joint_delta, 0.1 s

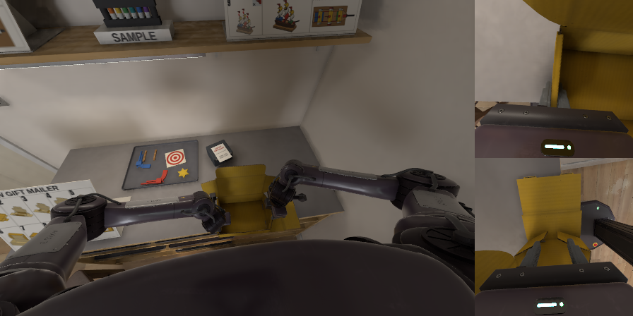R joints 41 53 -79 111 -70 -36 51, 318 -197 882, 0 -1 -100, -100 4 0, 54. L joints 49 26 -103 98 -52 -54 -35, 328 45 828, 26 -1 -97, -6 -100 -1, 9. Torso joints 886. Base. Head -9 54. Camera 124 -10 1587, 57 -9 -81, -15 -99 0

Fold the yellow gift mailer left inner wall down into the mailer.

R499500499497502502497501 L495487501480491497503498 B500500500
